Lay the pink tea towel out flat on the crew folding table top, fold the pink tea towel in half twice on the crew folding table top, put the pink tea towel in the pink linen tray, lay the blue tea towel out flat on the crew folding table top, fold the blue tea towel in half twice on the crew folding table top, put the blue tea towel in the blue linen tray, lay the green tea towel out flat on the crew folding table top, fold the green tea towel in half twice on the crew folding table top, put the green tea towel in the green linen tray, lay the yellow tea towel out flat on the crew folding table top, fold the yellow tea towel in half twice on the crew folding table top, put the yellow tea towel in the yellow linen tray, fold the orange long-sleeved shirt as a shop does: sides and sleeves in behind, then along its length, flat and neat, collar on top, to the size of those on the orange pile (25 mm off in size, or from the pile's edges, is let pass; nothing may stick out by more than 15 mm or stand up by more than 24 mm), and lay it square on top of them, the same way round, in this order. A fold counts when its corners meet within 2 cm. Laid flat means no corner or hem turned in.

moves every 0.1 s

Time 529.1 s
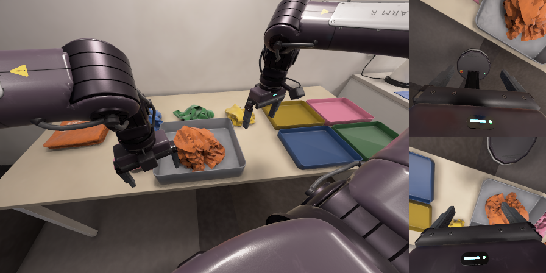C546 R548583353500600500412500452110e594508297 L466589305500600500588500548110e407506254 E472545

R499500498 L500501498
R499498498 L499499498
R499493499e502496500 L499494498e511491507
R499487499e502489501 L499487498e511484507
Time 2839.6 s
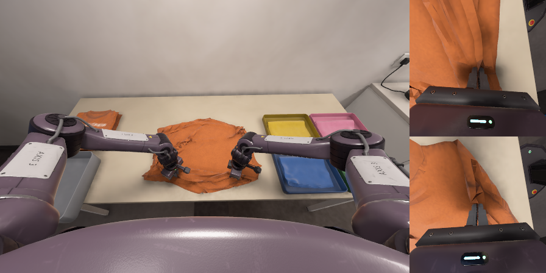C555 R538691324500600500466500406003e590579297 L460692324500600500450500413003e408571303 E500555

hold
hold
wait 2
L499501500
hold
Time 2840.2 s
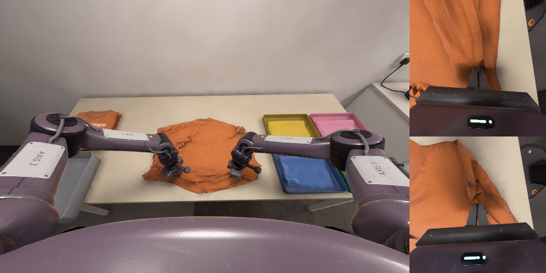C555 R538691324500600500466500406003e590579297 L460692324500600500450500413002e408571303 E500555

hold
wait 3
R499500500 L499498500500499500500
R499499500 L500495501
R499497500500499500500 L500489503500498500500
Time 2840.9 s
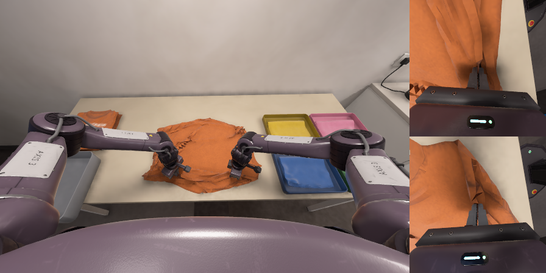C555 R538691324500600500466500406003e590579297 L460690325500600500451500413002e408571303 E500555

R499496499500498500500 L499484505500496500500
R499495499 L499482507500496500500
R500495499500499500500 L499481509500496500500
R500496500500499500500 L499482512500494500500
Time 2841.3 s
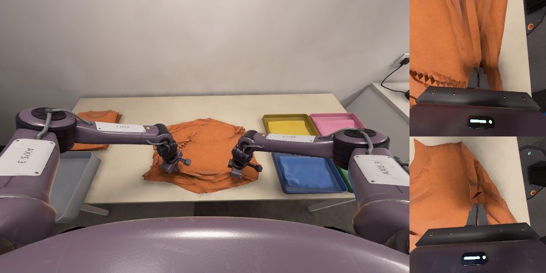C555 R538688324500600500469500405003e591577297 L460681329500600500457500410002e406567303 E500555

R500496501500499499500 L500486514500493500500
R499496501 L501489517500492500500
R499497502 L502490518500491500500
R499497502 L502491519500491500500e516494509
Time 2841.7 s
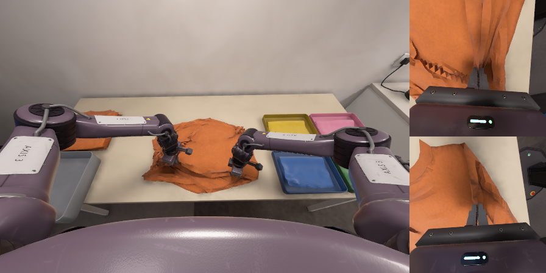C555 R538687325501600500469500405003e591577297 L461677335500600500467500406002e407565304 E500555

R500497502 L502493520501491500500
R500499502 L503497521502492500500
R499501502500501500500 L503502520502492500500
R499503502 L503506521503493499500
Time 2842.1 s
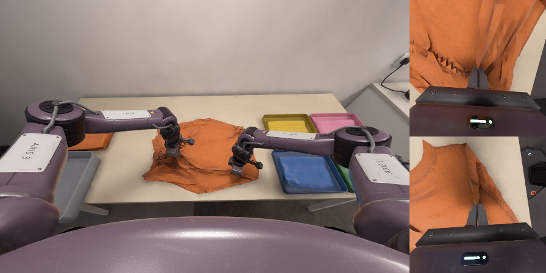C555 R538686327500600500468500405003e591576297 L463675346500600502481502402002e411564306 E500555

R499504502500502500500 L502509521504493499500
R499504502500502500500 L502512520504493500500
R499505502500502500500 L502514518504494500500
R500506502500502500500 L503516515504495499500
